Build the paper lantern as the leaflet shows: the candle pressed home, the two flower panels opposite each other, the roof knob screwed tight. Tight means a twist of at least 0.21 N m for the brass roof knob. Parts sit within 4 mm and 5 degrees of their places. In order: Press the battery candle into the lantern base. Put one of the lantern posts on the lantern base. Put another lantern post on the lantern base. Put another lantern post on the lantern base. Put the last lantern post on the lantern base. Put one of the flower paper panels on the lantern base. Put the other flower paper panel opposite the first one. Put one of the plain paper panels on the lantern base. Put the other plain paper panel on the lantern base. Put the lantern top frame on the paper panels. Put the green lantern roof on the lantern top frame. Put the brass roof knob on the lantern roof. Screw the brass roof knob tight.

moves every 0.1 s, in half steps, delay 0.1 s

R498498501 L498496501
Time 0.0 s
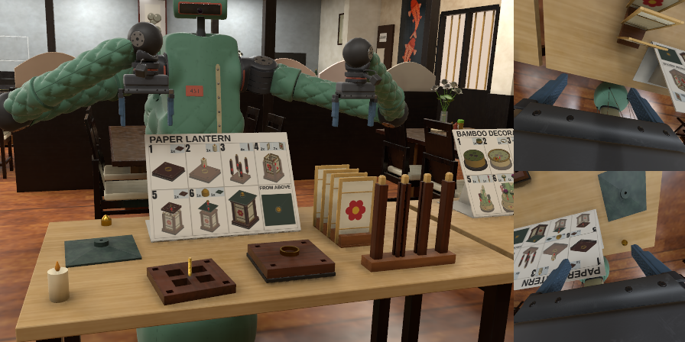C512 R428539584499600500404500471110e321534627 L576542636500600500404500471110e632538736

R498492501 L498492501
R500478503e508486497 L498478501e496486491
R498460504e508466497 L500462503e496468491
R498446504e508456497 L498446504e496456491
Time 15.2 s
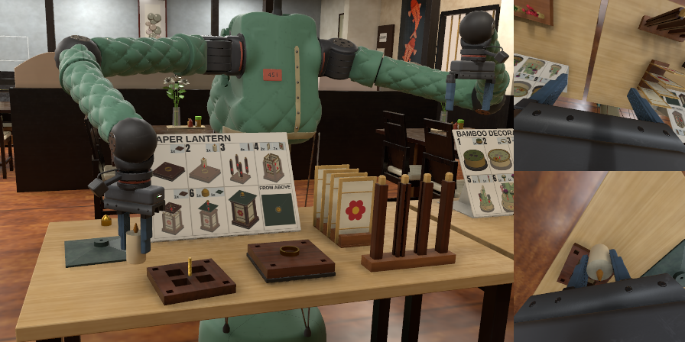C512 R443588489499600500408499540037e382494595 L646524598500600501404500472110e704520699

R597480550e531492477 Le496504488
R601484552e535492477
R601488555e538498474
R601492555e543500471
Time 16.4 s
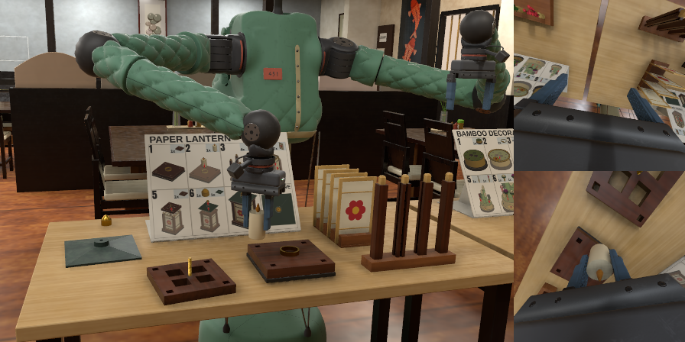C512 R503586522499600500408499540037e400491584 L646524598500600500404500472110e704519699

R576502538e558510474
R552506526
R525516517
R510512507
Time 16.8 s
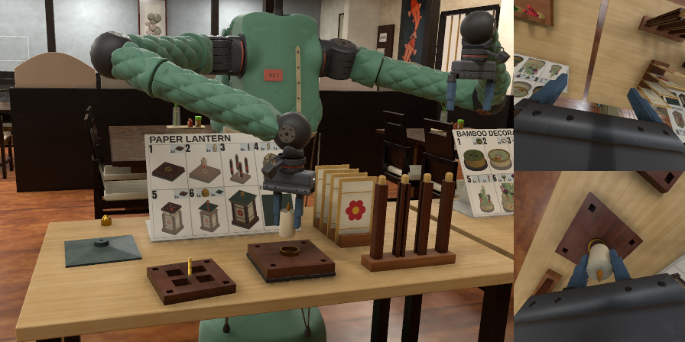C512 R520589530499600500408499540037e410493580 L647525598500600501404500472110e704520698

R498506501
R497504500
R497498500
hold
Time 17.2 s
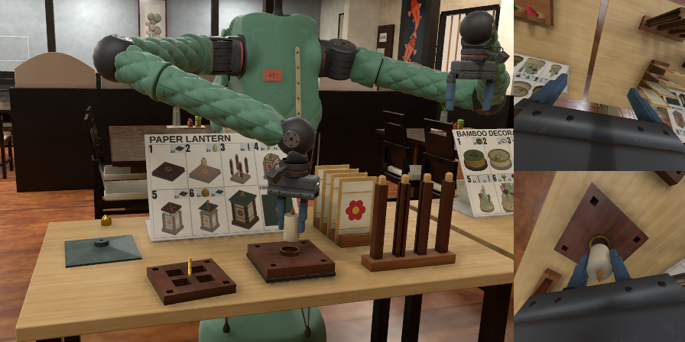C512 R521591531500600500408499540037e411494579 L646524598500600501404500472110e704520699

hold
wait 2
R493498500
R493500500
hold
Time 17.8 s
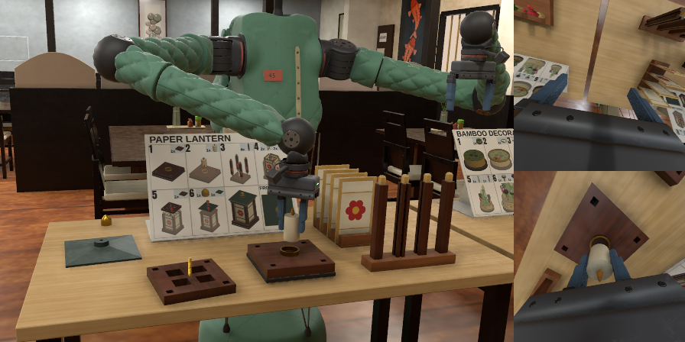C512 R521591531499600500408499540037e411494579 L647524598500600501404500472110e704520699

hold
R498496501
hold
R497502500
R498510497502500499500
R498520497
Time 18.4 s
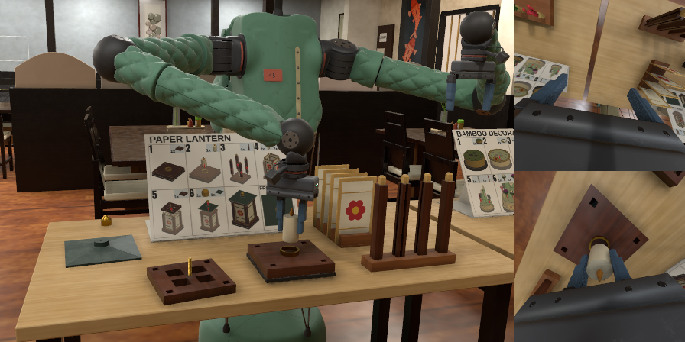C512 R521592531500600500408499540037e411494580 L647524598500600501404500472110e704520699

R497526500
R497526502
R498522504
R498516504
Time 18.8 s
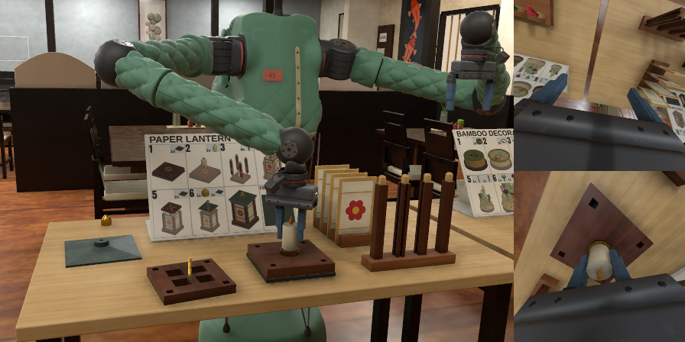C512 R520597530500600501408499540037e412497579 L647524598500600501404500472110e704520699

R500510503
R498506501
R500506503
hold
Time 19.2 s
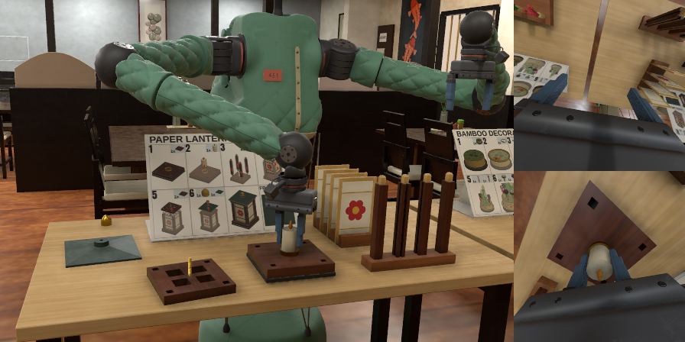C512 R520599530500600501408500540037e412499579 L646524599500600500404500472110e704520699

hold
R500500503
R500494503
R500492503
hold
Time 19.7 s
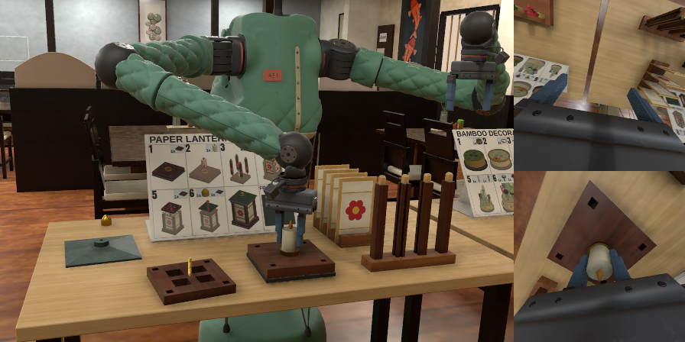C512 R520599530500600501408500540037e412499579 L647525598500600501404500472110e703520698

hold
R500492503500500500520
hold
hold
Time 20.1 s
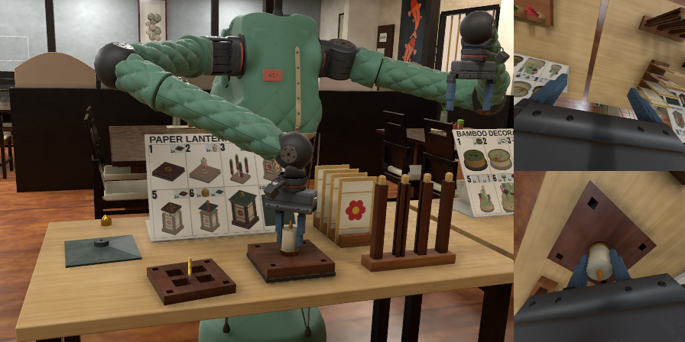C512 R520599530500600501408500540045e412498579 L646524598500600501404500472110e704520699

hold
R497492500
R497482500
R497462500
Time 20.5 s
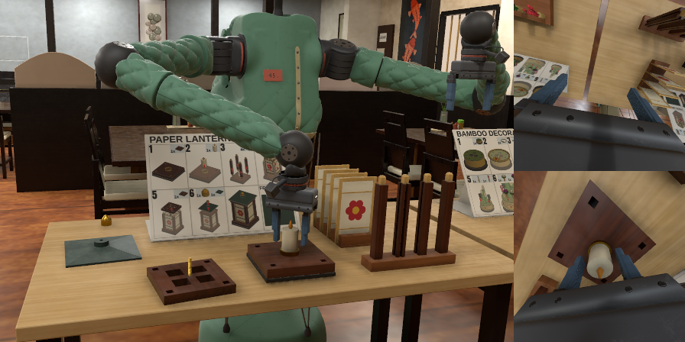C512 R521598530500600501408500540057e412498579 L647524598500600501404500472110e704520699

R500438503e503474498
R508420504500498500500e511464494
R521408502500492500500
R540406503500482500495
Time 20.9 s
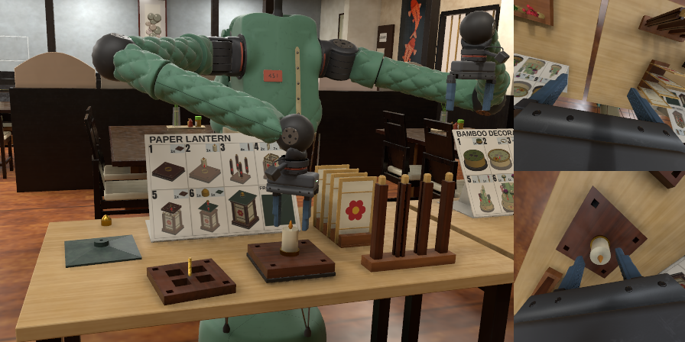C512 R521587530500600501408500539057e410492580 L646524598500600501404500472110e704521699

R559414506500474500500
R575420507500468500490
R580424503500466500500
R578426502500466500495e576476478
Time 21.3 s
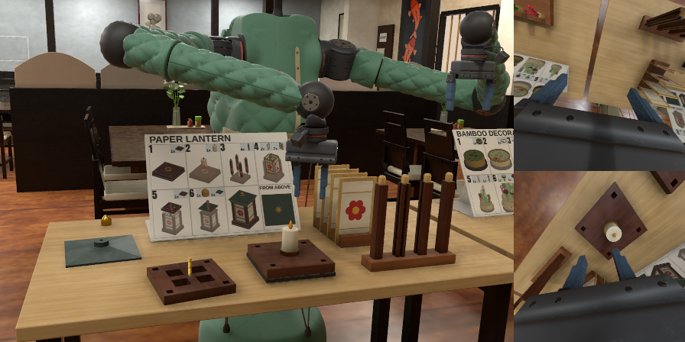C512 R533569531500600501403500523047e418485577 L647524598500600501404500472110e704521698

R576428506500466500500e576472481
R578442507500466500500
R590454503499466498500
R593472501500468500500
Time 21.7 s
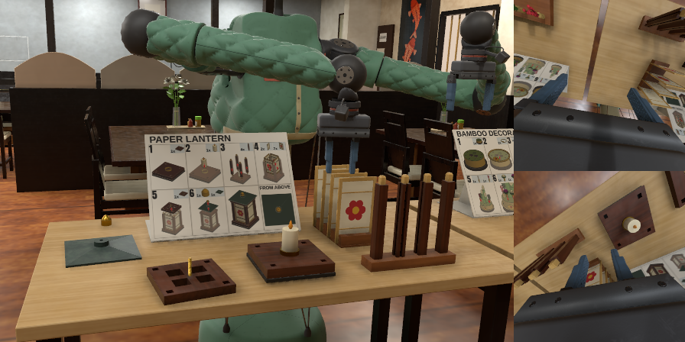C512 R550555531500600501400500498042e432478574 L647524598500600501404500472110e704520698

R584490500500472500500
R564504500499478498500
R544510502499484498500
R524510505
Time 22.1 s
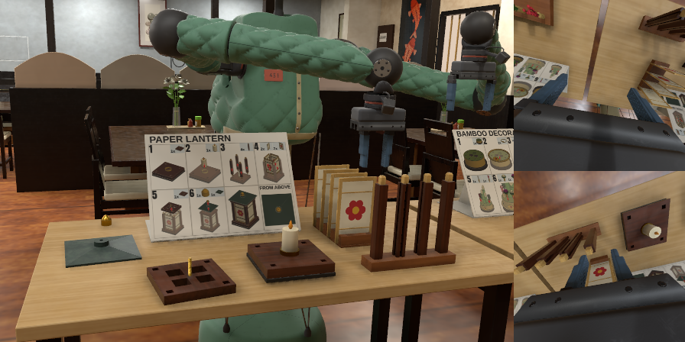C512 R568552531500600501403500477042e448479571 L647525598500600501404500472110e703520698

R509510506499496498500
R502506503
R498502501500500500500
R498498501
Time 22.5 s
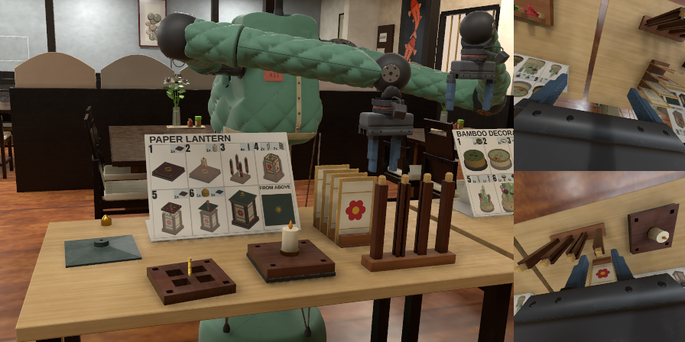C512 R572555531500600500404500473042e452480570 L646524598500600501404500472110e703520698

hold
hold
R497506502
R497518502e520514497
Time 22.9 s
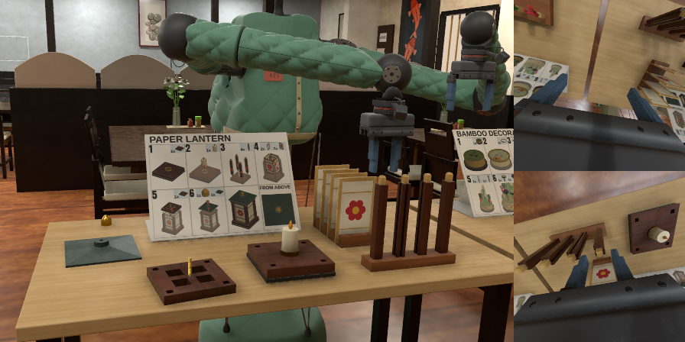C512 R572555531500600500404500473042e452480570 L647524598500600501404500472110e704520698

R496538505
R496552505
R498560504
R500556500
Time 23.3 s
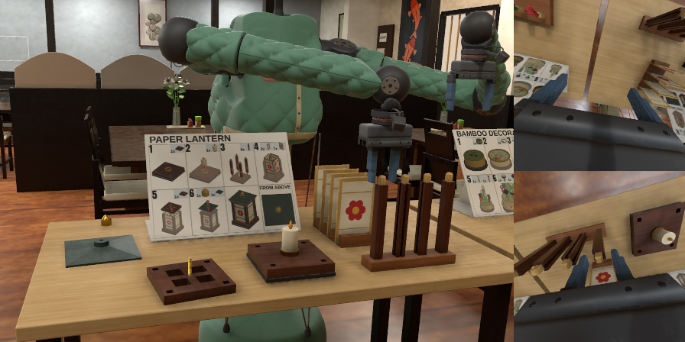C512 R572563532500600501404500473042e452483570 L647524598500600501404500472110e704520698

R498542501
R497526502
R497512502
R497502502
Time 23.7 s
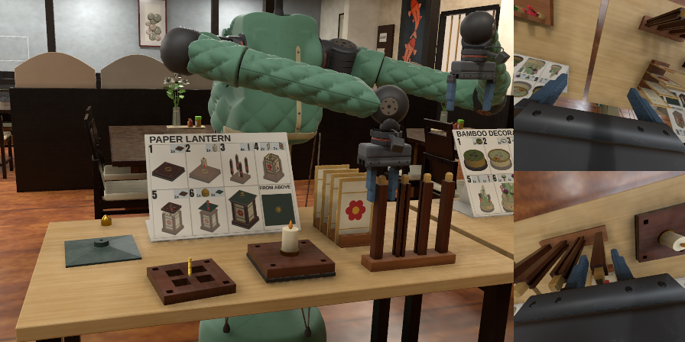C512 R572573532500600501404500473042e453489570 L647524598500600501404500472110e704520698

hold
R497496502500500500460
R498496501500500500460
R498496501500500500460
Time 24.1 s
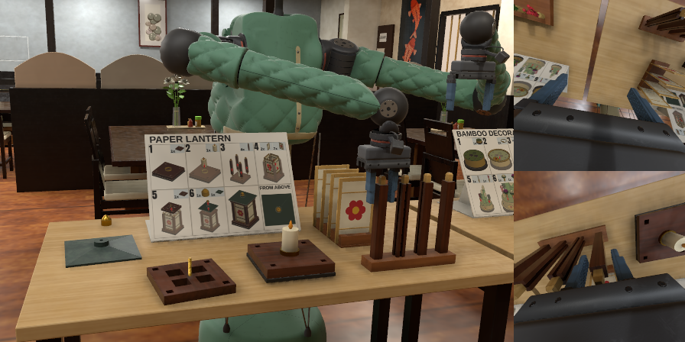C512 R572573532500600500404500473032e453489570 L647524598500600501404500472110e704520698

R498498501500500500478
R497496502 L497496502
R497486502
R498470501
R498452501
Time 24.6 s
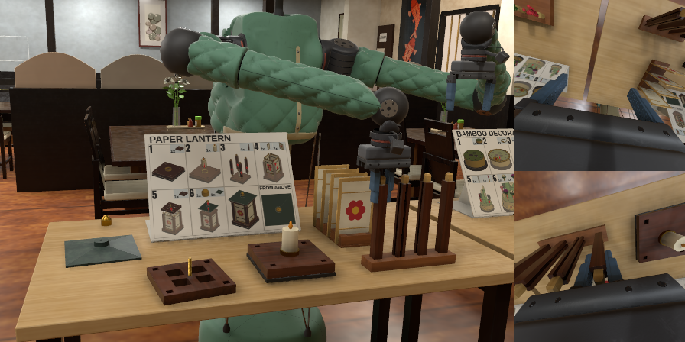C512 R572573532499600501404500473021e453489570 L647524598500600501404500472110e704520698

R496440501
R485436496
R468442491e491474502
R442462483e468486504
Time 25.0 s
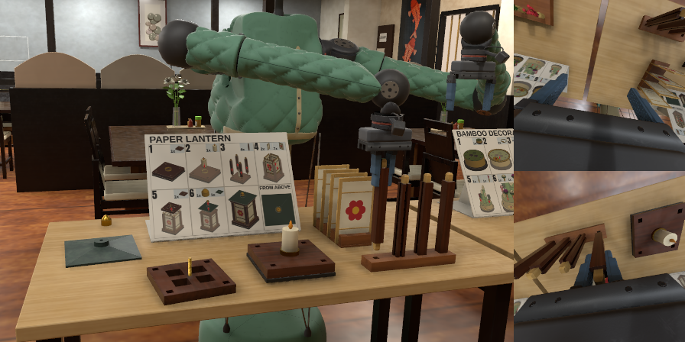C512 R571562531500600500404500473021e452484570 L647524599500600501404500472110e704520698

R422480476e452498506
R406496470
R400502469
R399504471
